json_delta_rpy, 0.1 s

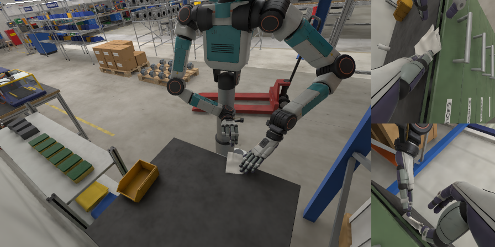R 291 162 1030, 75 37 -55, 45 33 83, 36, tips 15 22 122, 23 73 123, 6 73 123, -9 31 78, -18 32 70. L 317 308 982, 11 28 -95, -74 67 11, 26, tips 55 -104 74, 27 -140 92, 5 -150 97, -18 -142 93, -39 -121 80. Camera 873 361 1643, -61 -49 -62, -55 83 -12

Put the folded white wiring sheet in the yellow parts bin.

{"right": {"position": {"x": 0.1, "y": 2.6, "z": -11.1}, "rotation": {"roll": 2.1, "pitch": -0.8, "yaw": -2.5}}, "left": {"grip": 0.25}}
